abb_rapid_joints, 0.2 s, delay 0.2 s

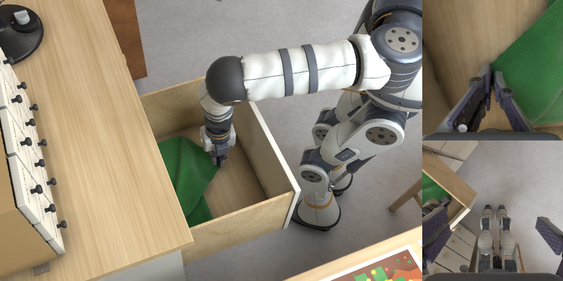R joints 119 3 81 71 113 90 -113, 405 29 962, 0 0 -100, 0 -100 0, 120. L joints 98 33 23 97 76 24 22, 311 279 575, 1 0 -100, 78 63 1, 4. Torso joints 443. Camera 65 875 1739, 21 -47 -86, -91 -41 0
T_ROB_R: MoveAbsJ [119.4,2.9,80.6,71.4,113.4,89.7,-113.5], vmax, fine, tool0;
T_ROB_R: g_MoveTo 119.9;
T_ROB_L: MoveAbsJ [98.1,32.8,22.8,96.9,75.7,24.0,22.2], vmax, fine, tool0;
T_ROB_L: g_MoveTo 3.7;
Set_torso [442.9];

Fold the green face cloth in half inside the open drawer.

T_ROB_R: MoveAbsJ [119.4,3.0,80.7,71.5,113.4,89.7,-113.4], vmax, fine, tool0;
T_ROB_R: g_MoveTo 120.0;
T_ROB_L: MoveAbsJ [103.4,34.9,20.9,100.3,74.1,24.4,19.8], vmax, fine, tool0;
T_ROB_L: g_MoveTo 1.1;
